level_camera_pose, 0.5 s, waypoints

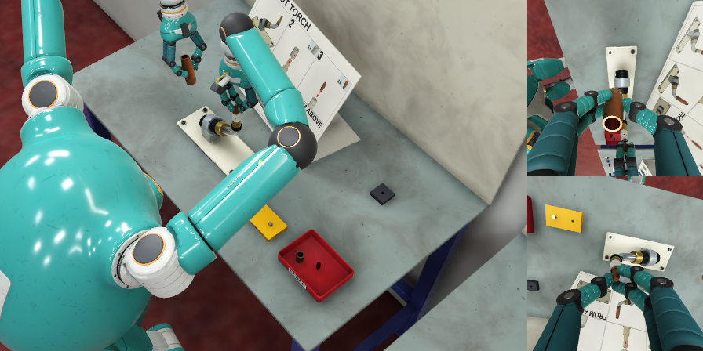R -34 1216 1077, 0 100 0, -81 0 59, 0, tips 0 -8 145, 12 10 147, -12 2 144. L -158 1206 1189, 15 97 -21, 82 0 57, 13, tips 0 16 145, 12 -12 146, -12 -16 146. Base. Camera 2233, 2 81 58, 100 -2 0
R492804519500600500419500559000t500500500i500500500m500500500 L460801547515597479582500557013t500500500i500500500m500500500 B500500500

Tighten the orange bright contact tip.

R492804518500600500485500599000t500508496i500490496 L461801547515597479582500557000t500471484i500521490m500531483
